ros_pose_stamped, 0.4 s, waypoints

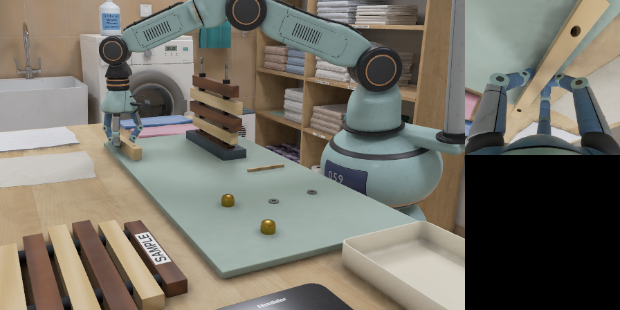R 539 -379 34, 0 0 -100, 100 -10 0, 14, tips 0 -22 146, 5 10 140, -6 10 141. Base. Camera 1039 795 363, -58 -77 -28, -80 60 1
pose: {position: {x: 0.5392, y: -0.3788, z: 0.0344}, orientation: {x: -0.741, y: -0.672, z: 0.001, w: 0.001}}
gripper: {position: 0.0139}
thumb: {thumb_x: 0.0000, thumb_y: -0.0216, thumb_z: 0.1463}
index: {index_x: 0.0051, index_y: 0.0103, index_z: 0.1403}
middle: {middle_x: -0.0057, middle_y: 0.0103, middle_z: 0.1406}
base: {forward: 0.0000, left: 0.0000, turn_left: 0.000}

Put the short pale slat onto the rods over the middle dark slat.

pose: {position: {x: 0.5316, y: -0.3766, z: 0.0751}, orientation: {x: -0.741, y: -0.672, z: 0.001, w: 0.001}}
gripper: {position: 0.0000}
thumb: {thumb_x: 0.0000, thumb_y: 0.0034, thumb_z: 0.1327}
index: {index_x: -0.0037, index_y: -0.0057, index_z: 0.1315}
middle: {middle_x: 0.0048, middle_y: -0.0057, middle_z: 0.1314}
base: {forward: -0.0001, left: 0.0004, turn_left: 0.000}
